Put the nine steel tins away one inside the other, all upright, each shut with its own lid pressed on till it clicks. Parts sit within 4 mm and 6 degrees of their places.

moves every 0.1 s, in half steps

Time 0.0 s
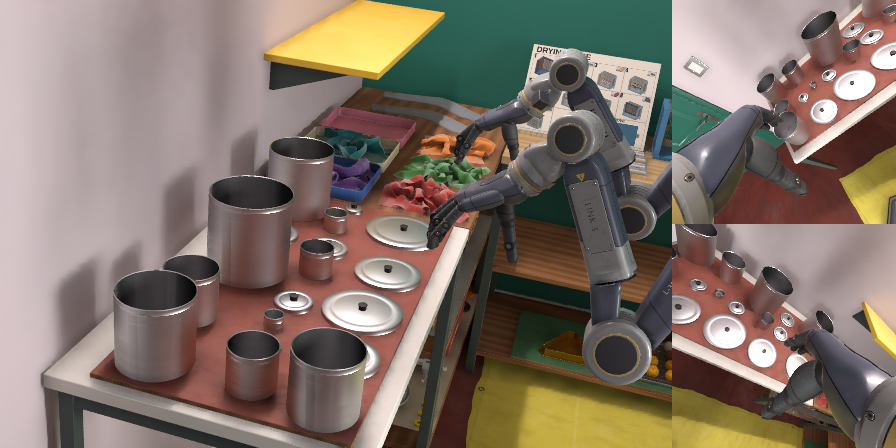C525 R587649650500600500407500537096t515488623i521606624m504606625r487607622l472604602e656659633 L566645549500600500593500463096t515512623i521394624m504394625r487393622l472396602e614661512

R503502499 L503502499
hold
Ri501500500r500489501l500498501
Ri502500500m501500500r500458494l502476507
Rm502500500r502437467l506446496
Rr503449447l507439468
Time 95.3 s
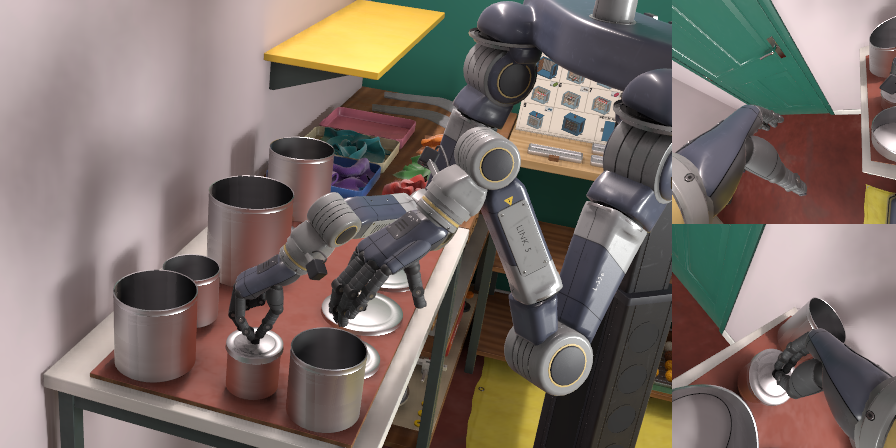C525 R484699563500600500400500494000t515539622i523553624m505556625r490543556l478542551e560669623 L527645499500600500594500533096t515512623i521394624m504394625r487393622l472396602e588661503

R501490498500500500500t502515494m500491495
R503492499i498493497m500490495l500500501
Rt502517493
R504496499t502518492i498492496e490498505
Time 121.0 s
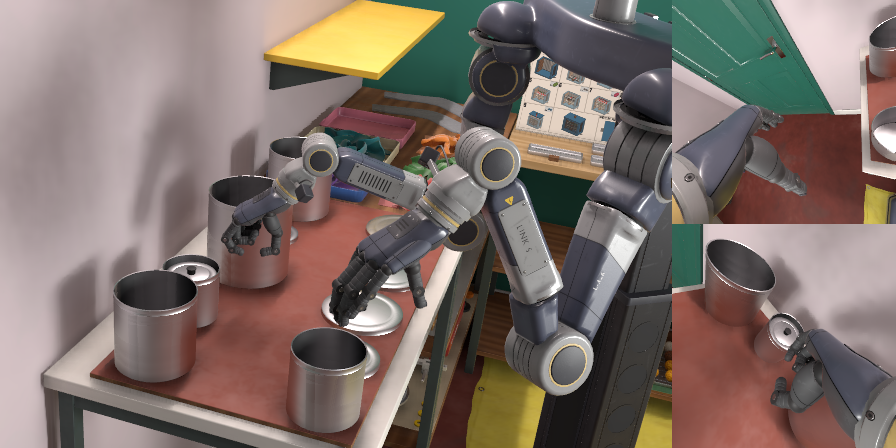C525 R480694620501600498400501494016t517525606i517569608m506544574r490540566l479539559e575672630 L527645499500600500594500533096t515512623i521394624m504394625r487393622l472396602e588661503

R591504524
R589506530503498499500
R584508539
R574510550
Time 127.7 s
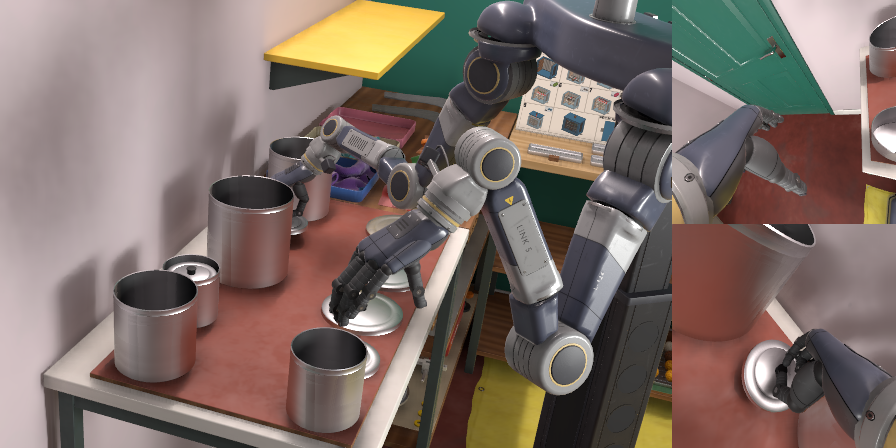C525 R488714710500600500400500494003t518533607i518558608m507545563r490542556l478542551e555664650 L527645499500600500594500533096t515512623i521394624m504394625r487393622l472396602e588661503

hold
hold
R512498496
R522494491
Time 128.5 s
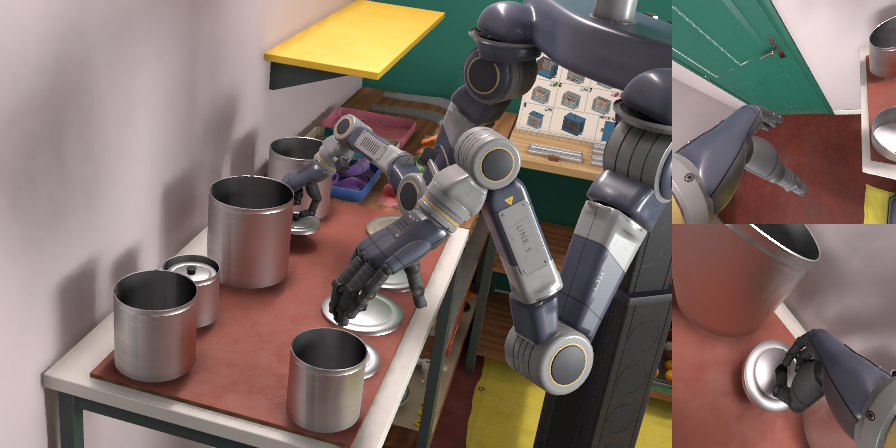C525 R497711705501600500400501494003t518533607i518558608m507545563r490543556l478542551e561667645 L527645499500600500594500533096t515512623i521394624m504394625r487393622l472396602e588661503

R563478455
R566476447500500500500
R564476440
R558478434
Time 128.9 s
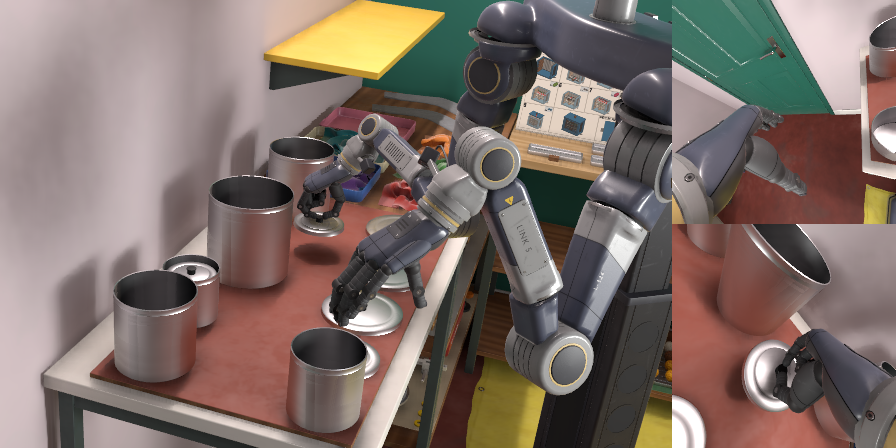C525 R510706694501600501400501494003t518533607i518558608m507545563r490543556l478542551e572671634 L527645499500600500594500533096t515512623i521394624m504394625r487393622l472396602e588661503

R550480426
R541480421
R527480418
R513480416501500498500
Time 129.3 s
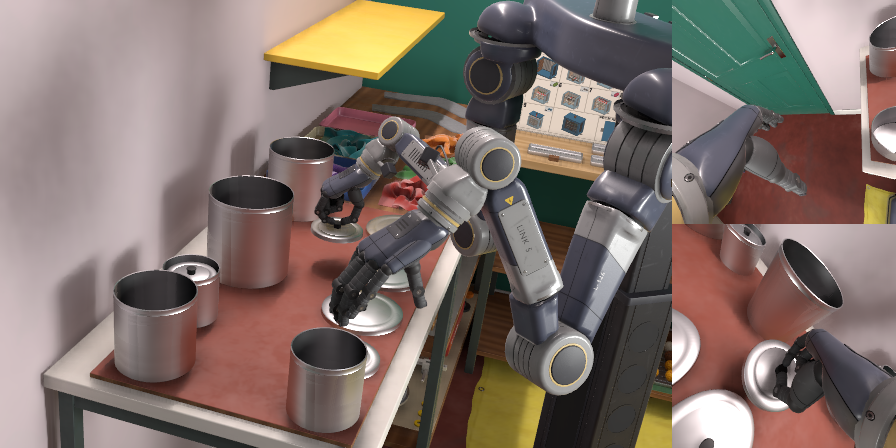C525 R518701678501600501400501494003t518533607i518558608m507545563r490543556l478542551e586672622 L527645499500600500594500533096t515512623i521394624m504394625r487393622l472396602e588661503

R494480415
R478480418
R470480417
R468482416
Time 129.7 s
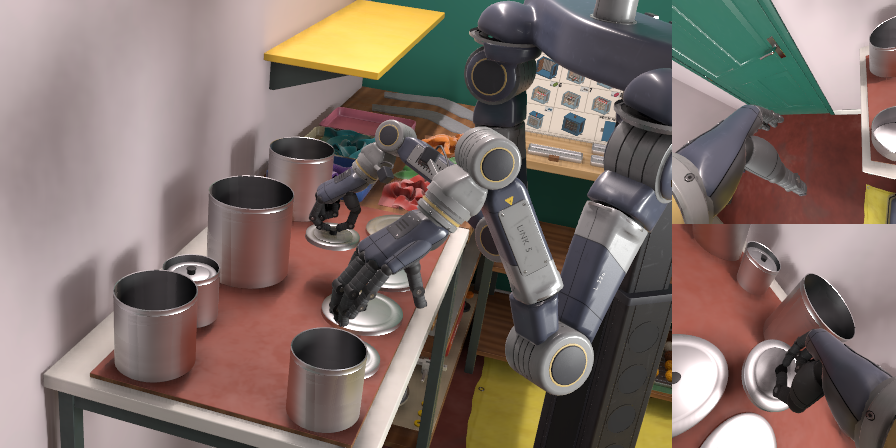C525 R514697660502600502400502494003t518533607i518558608m507545563r490543556l478542551e596670618 L527645499500600500594500533096t515512623i521394624m504394625r487393622l472396602e588661503

R470484417498500499500
R470486417
R473488416
R470486417
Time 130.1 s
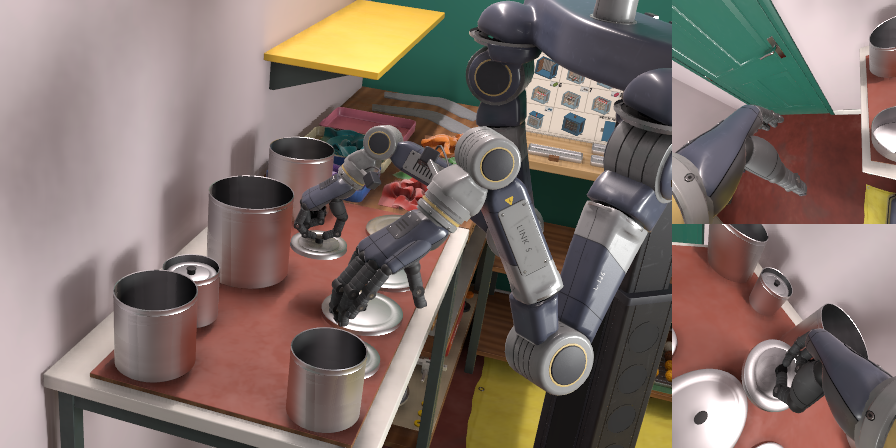C525 R507694641502600501400502494003t518533607i518558608m507545563r490543556l478542551e600669620 L527645499500600500594500533096t515512623i521394624m504394625r487393622l472396602e588661503

R464486421
R457488425
R445490435
R432492446
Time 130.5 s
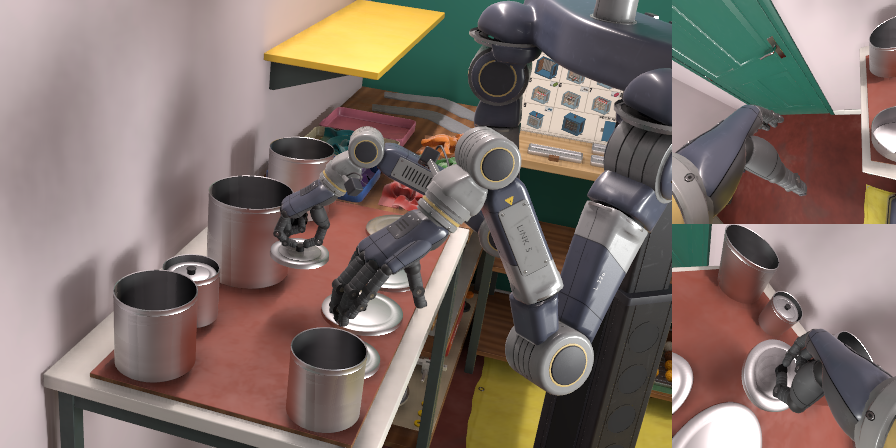C525 R497691626502600501400502494003t518533607i518558608m507545563r490543556l478542551e593671626 L527645499500600500594500533096t515512623i521394624m504394625r487393622l472396602e588661503

R424492456
R422492462
R419494471
R417496477
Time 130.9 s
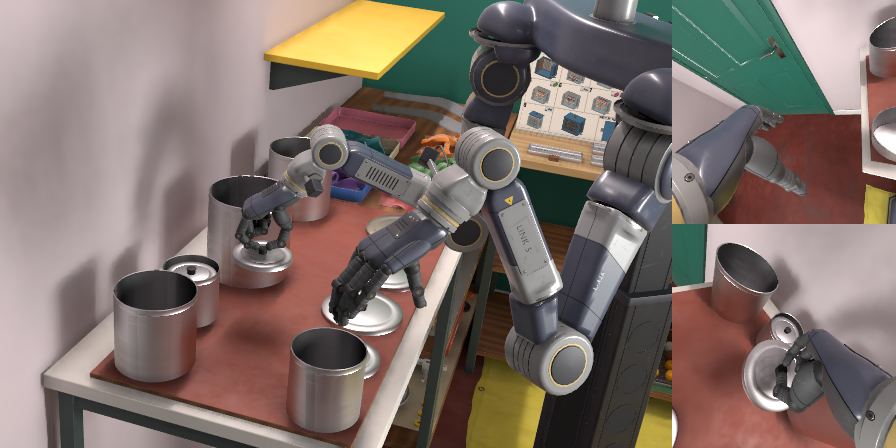C525 R479689617503600501400503494003t518533607i518558608m507545563r490543556l478542551e573671630 L527645499500600500594500533096t515512623i521394624m504394625r487393622l472396602e588661503

R416502485
R417508494e422480515
R425514501
R435516504t500513492i502488493
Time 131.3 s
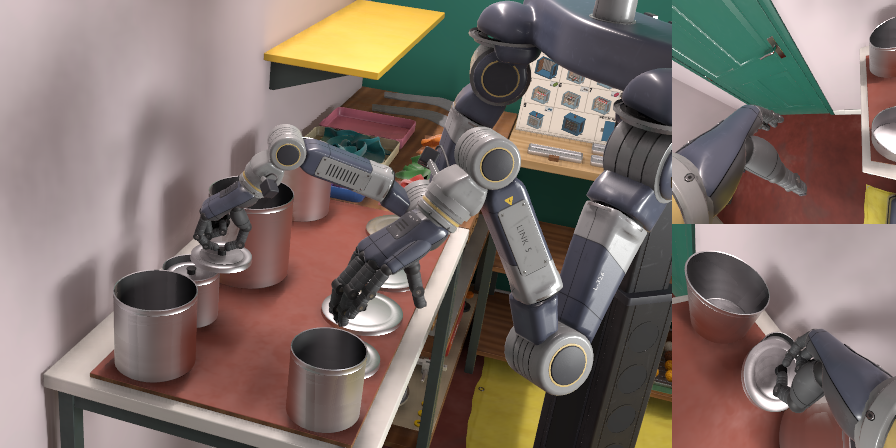C525 R461691616503600501400503494002t518534606i518557608m507545563r490543556l478542551e557667633 L527645499500600500594500533096t515512623i521394624m504394625r487393622l472396602e588661503

R447514504t501512493i503488492
R457512506502500501500t501510496i502491496
R469510504t501510495
R480508503t499500503i499500503m500499512r500497510l501497509
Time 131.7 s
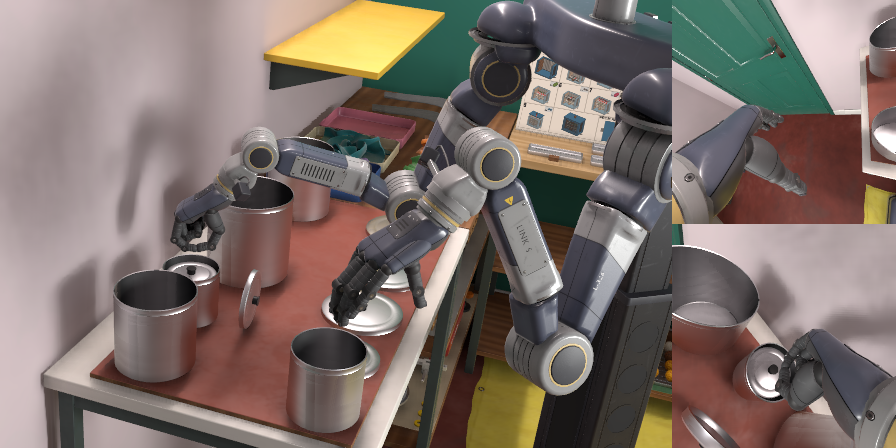C525 R450694617503600502400503494000t518540604i520551605m507545563r490543556l478542551e549664633 L527645499500600500594500533096t515512623i521394624m504394625r487393622l472396602e588661503

R490504503499500502500t499502502
Ri500500502
Rt500501500i500499500l500500502
Rt501507495i501492495m500500498r500500499l500501498
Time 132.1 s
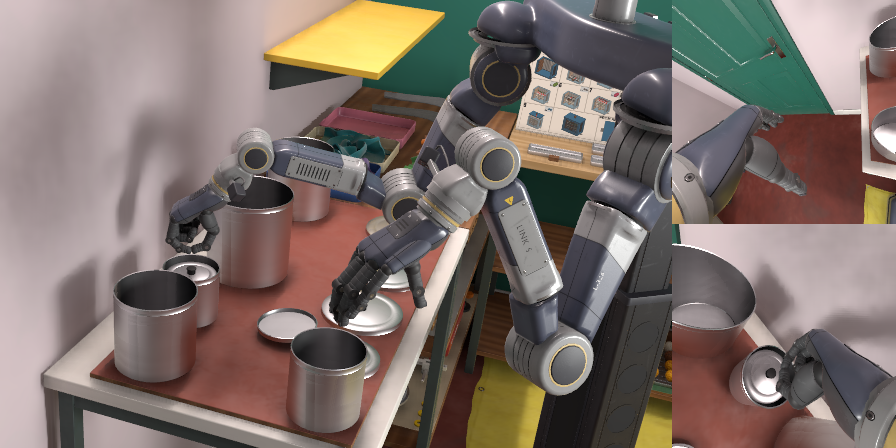C525 R449694617503600502400503494000t517540607i519552608m507543574r490540566l479539560e548663634 L527645499500600500594500533096t515512623i521394624m504394625r487393622l472396602e588661503

Rt502513491i503487491m500500497r500500497l500500497
Rt503515490i503486491r500500498l501500498
Rt502509499i500495502m499500503r500500498
Rt502492514i499513516m499502522r500501500
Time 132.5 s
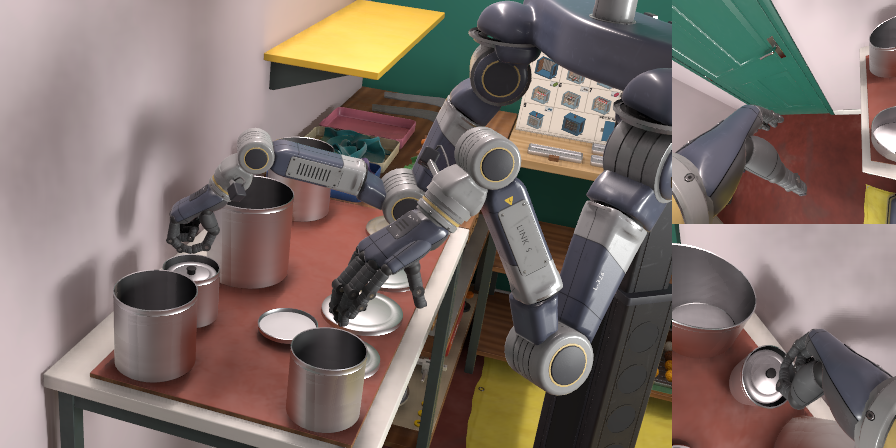C525 R449694617503600502400503494000t517541607i519550608m507543572r490540563l479539557e548664634 L527645499500600500594500533096t515512623i521394624m504394625r487393622l472396602e588661503

Rt494467519i500539520m498529547r500500501l500500501
Rt497455514i502548512m497550547r500500502
Rt498460505i505535502m500559529r500500502l500500502
Rt501478499i505517498m502532509r500500502l500500502
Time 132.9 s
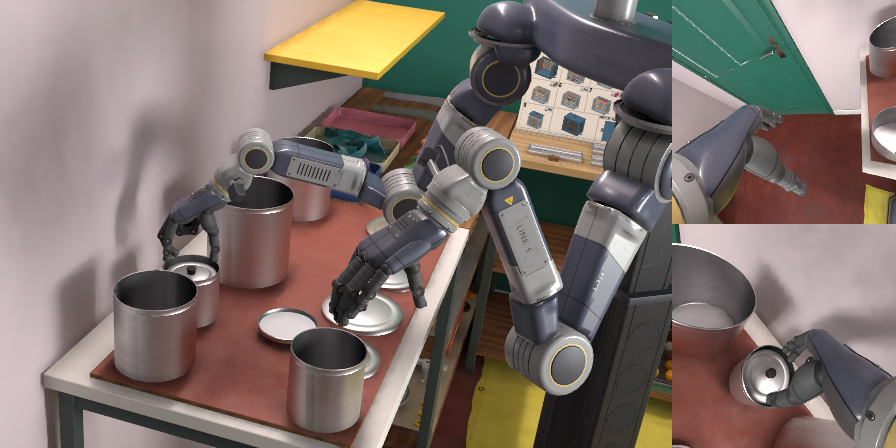C525 R449694617503600502400503494077t514500625i520597627m504588625r490540565l479539558e548664634 L527645499500600500594500533096t515512623i521394624m504394625r487393622l472396602e588661503

Rt501488498i503508498m503517500
Ri502506498m501507499
hold
Li500499500
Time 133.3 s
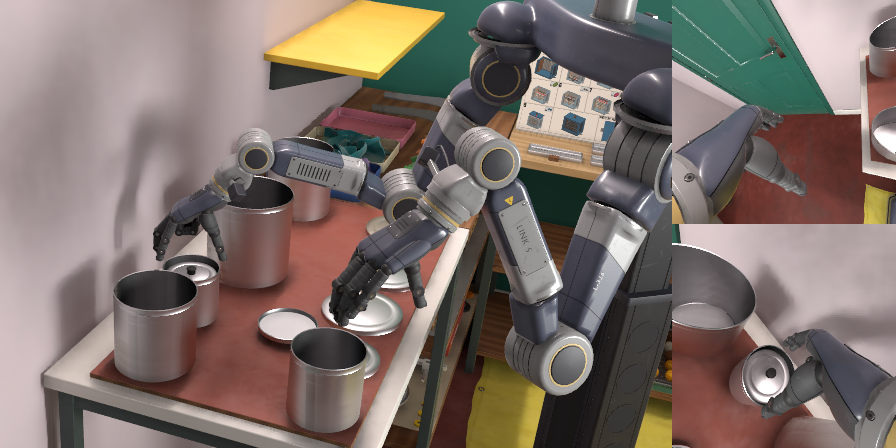C525 R449694617503600502400503494096t515489623i524605624m506606625r490540566l479539560e548664634 L527645499500600500594500533096t515512623i521394624m504394625r487393622l472396602e588661503

Rt500499500 Lt500505498i500493497m500497498r500499500
Lt500513493i500485492m500489494r500493496l500497498
Lt501519488i500480487m500483489r500487492l499491494
Lt500519487i500481486m500483488r500484489l498483486
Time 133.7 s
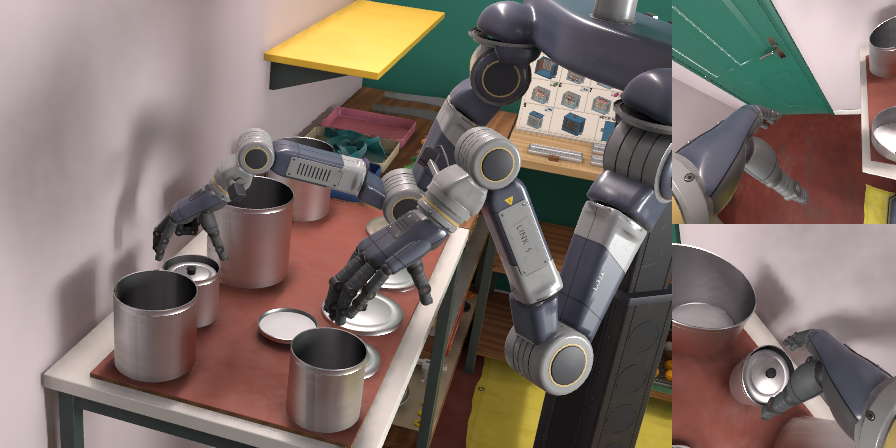C525 R449694617503600502400503494096t515488623i524606624m506606625r490540566l479539560e548664634 L527645499500600500594500533096t515524617i521382619m504384620r487387618l472393601e588661503

Lt498512489i500489490r500484488l498482484
Lt499506494i500494493m500492493
Lt500502497m500495496r500493494
Ll499497497
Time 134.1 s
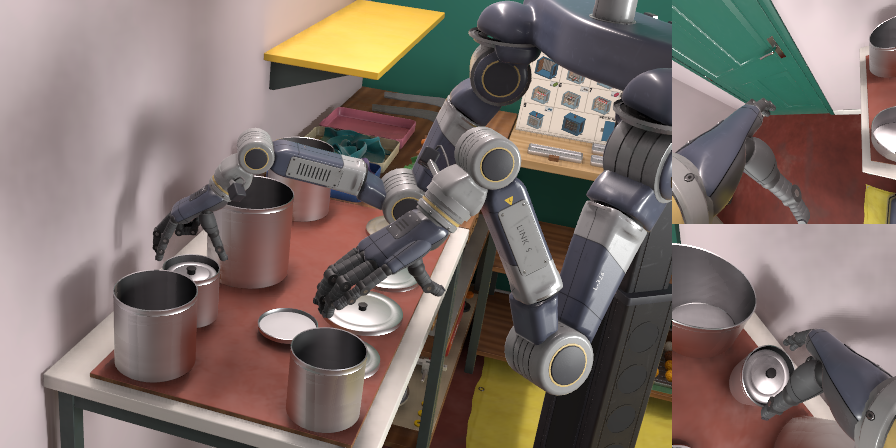C525 R449694617503600502400503494096t515488623i524606624m506606625r490540566l479539560e548664634 L527645499500600500594500533096t515536607i521371607m504371609r487371606l470377586e588661503

R504498499 L501502503
R506488500497498501500 L498502516500502500500
R508478503495498502500t500503501i500497501m500497500 L494504530e490496499
R511466506491498501500 L488504545500504500500
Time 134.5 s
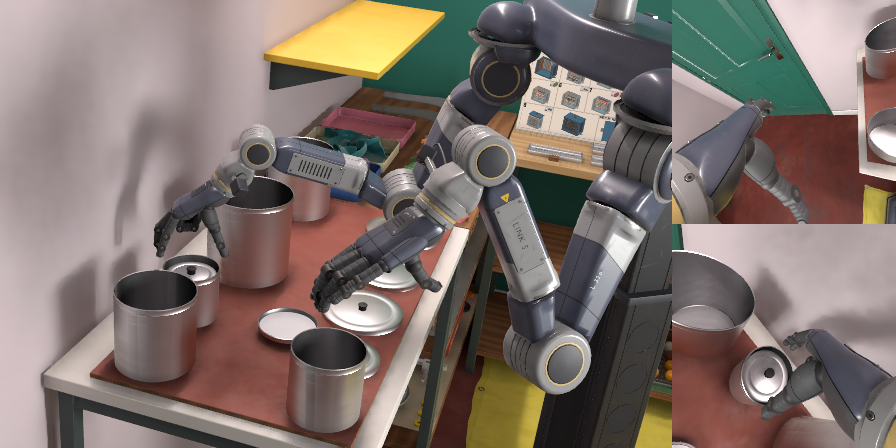C525 R449692618502600500400502493096t515488623i524606624m506606625r490540566l479539560e548664634 L526645502500600500595500533096t515536606i521370607m504370608r487369605l469375583e588661503

R516456508489496500500t500505501i500494501m500495500 L485506558500506500500
R519446513487494502500t500503501i500496501m500499500 L480510574500506500500
R522442514485494501500t500509502i500493501m500495500r500500499l500500499 L477516581502506501500
R527442518484494503500t499505500i500496500m500495500r500499500l499500500 L478518584501508503500
